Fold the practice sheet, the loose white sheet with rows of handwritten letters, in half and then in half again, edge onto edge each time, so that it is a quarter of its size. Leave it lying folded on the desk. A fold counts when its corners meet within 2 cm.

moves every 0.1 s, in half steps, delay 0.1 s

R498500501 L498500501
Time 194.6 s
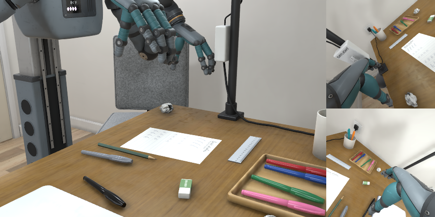C517 R489520407500600500583500444096t515488623i521606624m504606625r487607622l472604602e412503407 L518546508500600500417500556096t515512623i521394624m504394625r487393622l472396602e484540571

Rt507504501i500503499m500501500
Rt537526501i501509496m500509499r500504499
R499498503t558557487i503525486m500522495r499513495l497504497
Rt550582467i505530479m500539483r497528485l494509493
Rt510588453i505530475m500535479r496531480l490516486
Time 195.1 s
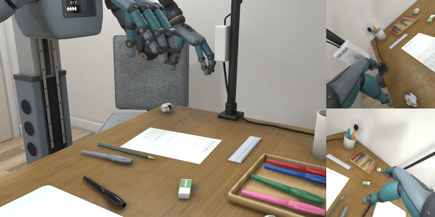C517 R489520407500600500583500444089t552511624i522615620m504616624r487612620l471605602e412503407 L518546508500600500417500556096t515512623i521394624m504394625r487393622l472396602e484540571

Rt486562464i503516485m501522484r496521484l491516485
Rt480532480m501509491r498511489l493513487
Rt487512493i500503496l497505494
Rt492505498l499503496
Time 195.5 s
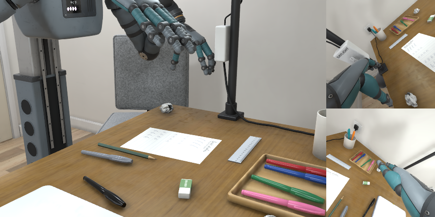C517 R489520407500600500583500444033t563599577i527642599m504652604r483642600l461620589e412503407 L518546508500600500417500556096t515512623i521394624m504394625r487393622l472396602e484540571

hold
R499502503502502499500i500500499
R500504504505506497500t501500500
R503504505510510498500t501500500i500501499
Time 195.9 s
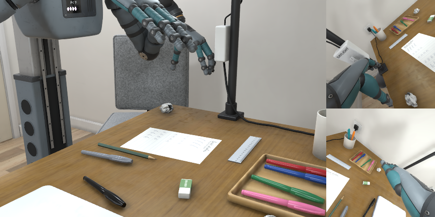C517 R489520407500600501583501444028t556604575i526640601m505653602r483644597l460623585e412503407 L518546508500600500417500556096t515512623i521394624m504394625r487393622l472396602e484540571

R505506506514512498500t501500500i500501499e504500500
R505510506518516496500i501504495
R507512506520520495500t501500500e503500501
R509512509524524495500
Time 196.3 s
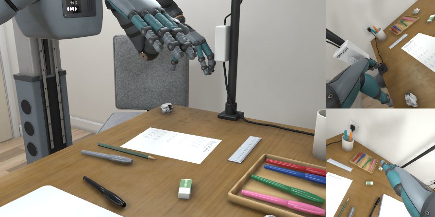C517 R490521408502600509578504438028t557603575i526640601m505653602r483644597l460623585e412504407 L518546508500600500417500556096t515512623i521394624m504394625r487393622l472396602e484540571

R511514510529528495500t498501500e505502502
R514518511531532494500 L499500503
R513518509533538495500t497501500e505504502
R513518509538542496500
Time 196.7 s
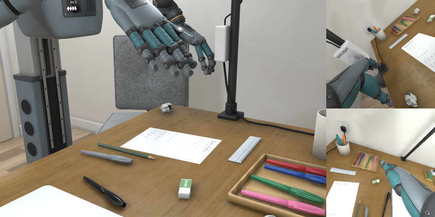C517 R493524411509596528565515426028t557603574i527641601m505653602r483644597l460623585e413505407 L518546508500600500417500556096t515512623i521394624m504394625r487393622l472396602e484540571

R515518508539544497500t501500500e505502502
R518522509541548498500t501500500
R518522505543552497500e507504501
R515524504545556501500t501500500l500499500
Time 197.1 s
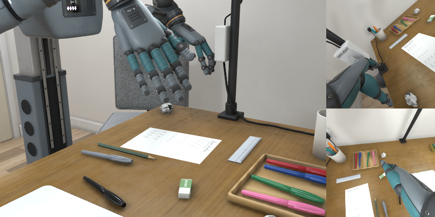C517 R498529414527582551535540416028t556604574i527641601m505653602r483644597l460623585e414506408 L518546508500600500417500556096t515512623i521394624m504394625r487393622l472396602e484540572

R515522499546560503500e508504503
R515526499546562505500e508502503
R514528498547566507500t499500500e508504503
R514530496549568510500t498501500l500500501
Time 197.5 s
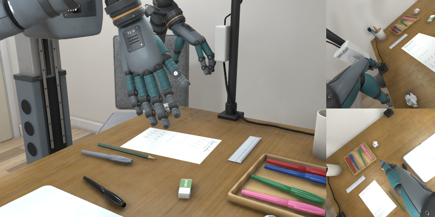C517 R503534415550563559498569428029t557603574i527641601m505653602r483644597l461622585e415507408 L518546508500600500417500556096t515512623i521394624m504394625r487393622l472396602e484540571

R510532493548570513500e511506504
R507534492549572515500t499500500l499500500
R505536491548574517500e509504505
R503538492548574522500
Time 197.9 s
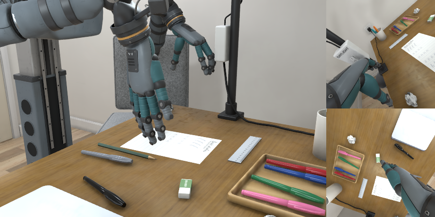C517 R507540413574549546462587469028t556604574i527641601m505653602r483644597l460622586e417509409 L518546508500600500417500556096t515512623i521394624m504394625r487393622l472396602e484541571

R498538492548576522500t500501500e511504504
R494540492547576524500
R491540491546574527500e508504503
R491540495546572527500t500499500
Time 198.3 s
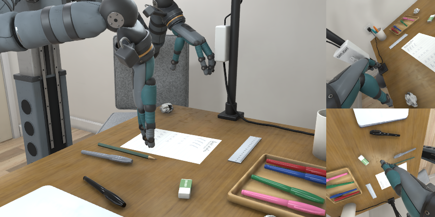C517 R508549409584551518446580528028t556604574i527641601m505653602r483644597l460623585e418510410 L518546508500600500417500556096t515512623i521394624m504394625r487393622l472396602e484540571

R489536496544572528500t501500500e509504505
R487536500542570529500t500500501
R485534501540568530500
R484534503541564531500t499500500e511504504
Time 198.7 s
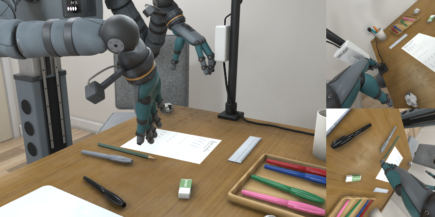C517 R506558407575566493462551577028t557604574i527641601m505653602r483644597l460623585e419511411 L518546508500600500417500556096t515512623i521394624m504394625r487393622l472396602e484540571

R485532505539562530500t498501500
R487526506536560530500t496502500
R486524509535556528500t495502500
R487522506532554527500t498501500e509502505
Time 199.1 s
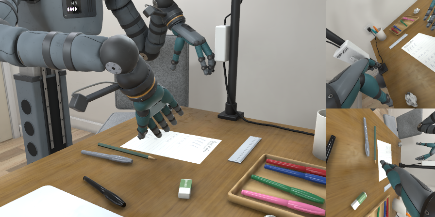C517 R502566407551585485497519598028t555604575i527641601m505653602r483644597l460623585e421513412 L518546508500600500417500556096t515512623i521394624m504394625r487393622l472396602e484541571

R488520508530550526500t502499500
R490514507529546524500t502499500
R490514507526540523500
R494510507523536520500t501500500
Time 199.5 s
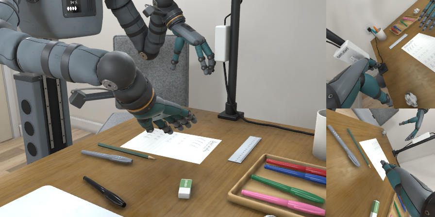C517 R499571408528596492533499594028t555604575i527641600m505653602r483644597l460623585e421513413 L518546508500600500417500556096t515512623i521394624m504394625r487393622l472396602e484540571

R494510507521532517500
R494508507518528514500
R495506504515524513500t501500500e504496500
R495504504511518510500
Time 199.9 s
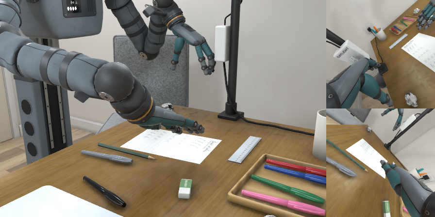C517 R498574410514599502556490582028t556604575i527641600m505653602r483644597l460623585e422515414 L518546508500600500417500556096t515512623i521394624m504394625r487393622l472396602e484540571

R496502502508514507500
R496500502507510506500
R499500503t498501500
hold
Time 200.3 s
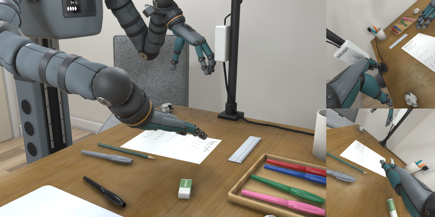C517 R497575410508599509566488574029t557603574i527641600m505653602r483644597l460623585e422514413 L518546508500600500417500556096t515512623i521394624m504394625r487393622l472396602e484540571

hold
Rt501500500
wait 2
Rt499500500
R496498502t498501500
R495496503
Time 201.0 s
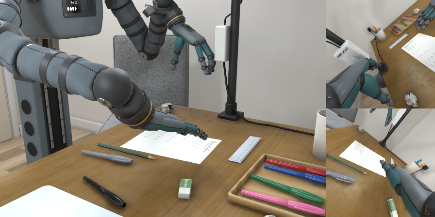C517 R497575410508599509566488574029t557603574i527641600m505653602r483644597l460623585e422514414 L518546508500600500417500556096t515512623i521394624m504394625r487393622l472396602e484540571

Rt500501500
Rt500500499
R499500503t501500500
hold
R498502501
R498506501
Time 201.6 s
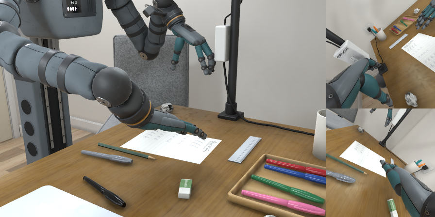C517 R497575411508599509566488574028t557604574i527641600m505653602r483644597l460623585e422514413 L518546508500600500417500556096t515512623i521394624m504394625r487393622l472396602e484540571

R498510501
R499510498t498501500
R499510498
R500508500
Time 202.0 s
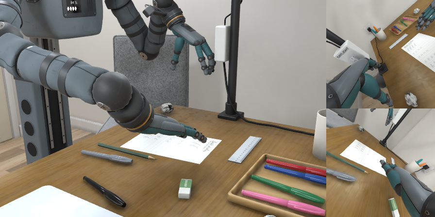C517 R497577410508599509566488574028t557604574i527641600m505653602r483644597l460623585e423515414 L518546508500600500417500556096t515512623i521394624m504394625r487393622l472396602e484540571

R498508501t500499500
R497508499t501499500
R499510498t501500500
R499510498
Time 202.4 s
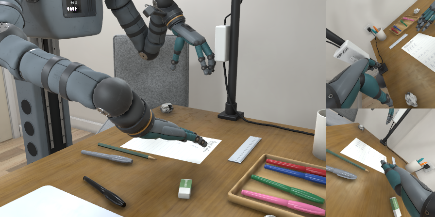C517 R497579410508599509566488574028t555604574i527641600m505653602r483644597l460623585e424515415 L518546508500600500417500556096t515512623i521394624m504394625r487393622l472396602e484540571

R499508498
R499508498t499500500
R497510499
R497510499
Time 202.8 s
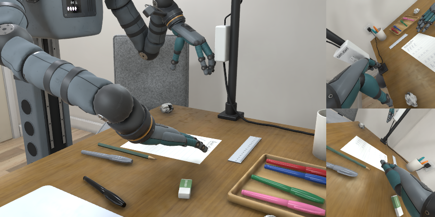C517 R497581409508599509566488574028t556604574i527641600m505653602r483644597l460623585e426516416 L518546508500600500417500556096t515512623i521394624m504394625r487393622l472396602e484540571

R498510501
R499508498
R499508498
R498508501
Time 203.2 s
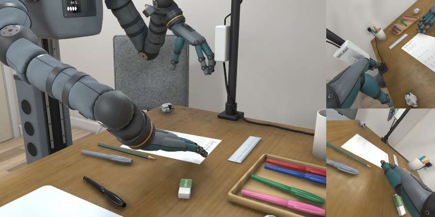C517 R497584408508599509566488574028t555604574i527641600m505653602r483644597l460623585e429517417 L518546508500600500417500556096t515512623i521394624m504394625r487393622l472396602e484540571

R498506501
R498504501
R498504501
R496504502
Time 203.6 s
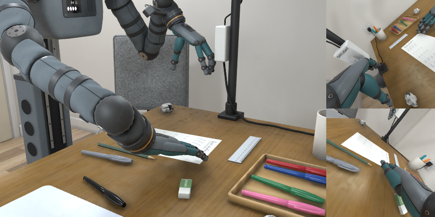C517 R497586408508599509566488574028t555604574i527641600m505653602r483644597l460623585e431517419 L518546508500600500417500556096t515512623i521394624m504394625r487393622l472396602e484540571

R497502504
R497502504
R496502502
R496502502
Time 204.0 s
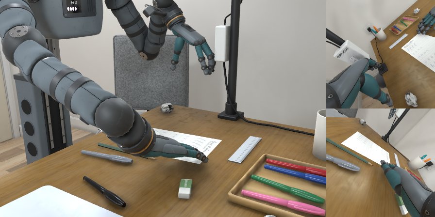C517 R497587408508599509566488574028t555604574i527641600m505653602r483644597l460623585e431517419 L518546508500600500417500556096t515512623i521394624m504394625r487393622l472396602e484540571

R499502503
R499502503
R499502503
R497502504
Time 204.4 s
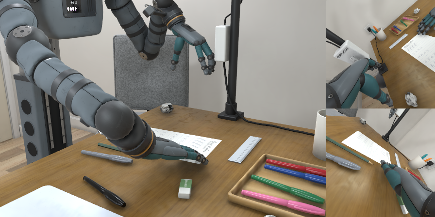C517 R497588408508599509566488574028t555604574i527641600m505653602r483644597l460623585e433517420 L518546508500600500417500556096t515512623i521394624m504394625r487393622l472396602e484540571

R497502504i500502497
R497504504
Ri500500499
R497504504m499499501
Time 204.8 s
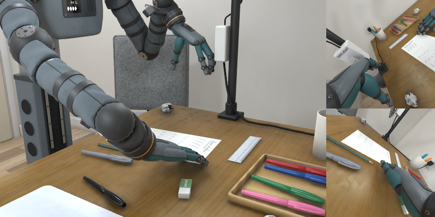C517 R498588408508599509566488574029t555604574i527641600m505654601r483644597l460623585e434517421 L518546508500600500417500556096t515512623i521394624m504394625r487393622l472396602e484540571

R496498502i500501498
Ri500503495
Ri500504494
Ri500504493
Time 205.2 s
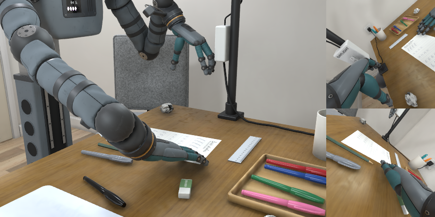C517 R498588408508599510566487574028t555604574i526641600m504653602r483644597l460623585e434517421 L518546508499600500417500556096t515512623i521394624m504394625r487393622l472396602e484540571

Ri500501498m500500501
R497498504
hold
R497500504i500500499
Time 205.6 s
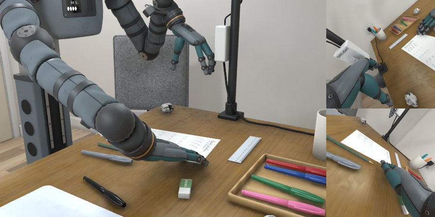C517 R498588408508599509566488574029t555604574i526641600m504654601r483644597l460623585e434517421 L518546508500600500417500556096t515512623i521394624m504394625r487393622l472396602e484540571

R491502509500502500500i501501498m501500500
R482500517498504501500
R475500523498504501500i502503495
R475502527500504500500i502504495
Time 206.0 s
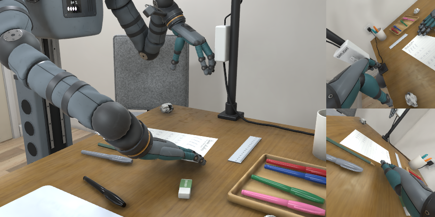C517 R496588410508599509567488573029t555604574i526641600m505654601r483644597l460623585e428519419 L518546508499600500417500556096t515512623i521394624m504394625r487393622l472396602e484540571

R475502527500504500500i502504493m499500500
R476500529498504501500i501505492
R482498522i500503496
R490498511
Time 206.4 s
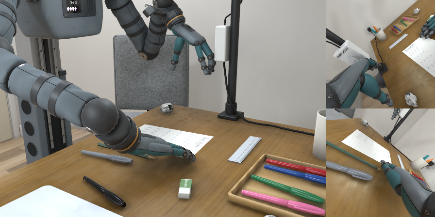C517 R491589415509599508569488571030t555604574i527643597m504656600r483644597l460623585e416520416 L518546508499600500417500556096t515512623i521394624m504394625r487393622l472396602e484540571

Rm501498501
hold
Rm501496503
hold
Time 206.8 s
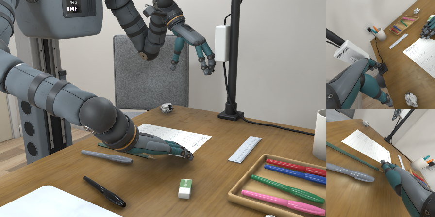C517 R490589416509599508570488571030t555604574i527644597m504654600r483644597l460623585e415520415 L518546508499600500417500556096t515512623i521394624m504394625r487393622l472396602e484540571

hold
R492500506500504500500m500497504 L493512490498504496500t500495501i500505501m500506500r500506500l500504502
R485502511m500496504 L485526478495508494500t500489501i500511501m500511500r500511500l500508504
R480502514500504500500m501497504 L480534472494510492500t500489501i500512501m500512500r500512500l500508504
R479502516501506502500 L479534470493510490500t500488500i500512500m500512500r500512500
